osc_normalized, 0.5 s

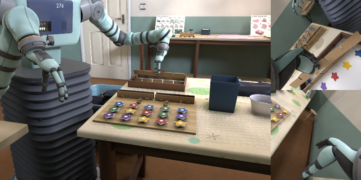R 420 -196 171, 0 0 -100, 100 0 0, 81, tips 13 -10 103, 18 89 104, 3 89 105. L 311 464 79, -4 9 -100, -40 91 9, 0, tips 12 -37 102, 19 -47 106, 4 -49 105. Base. Camera 936 -476 364, -61 73 -32, 77 64 0

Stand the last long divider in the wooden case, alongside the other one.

[0.000, 0.000, 0.000, 0.000, 0.000, 0.000, -1.00, 0.000, 0.000, 0.000, 0.000, 0.000, 0.000, 0.000, 0.000, 0.000, -0.149, 0.287, -0.077, 0.021, 0.000, -0.002, 1.00, 0.000, 0.000, 0.000, 0.000, 0.000, 0.000, 0.000, 0.000, 0.000, 0.000, 0.000, 0.000]
